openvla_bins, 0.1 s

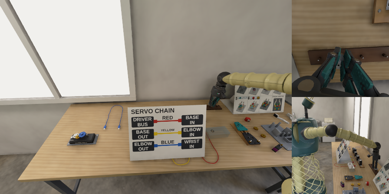R 538 52 943, -1 79 61, -96 -19 23, 11. Base. Head -6 37. Camera 1493, 0 -80 -60

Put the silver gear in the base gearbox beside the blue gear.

128 128 127 128 128 128 17 128 128 128 128 128
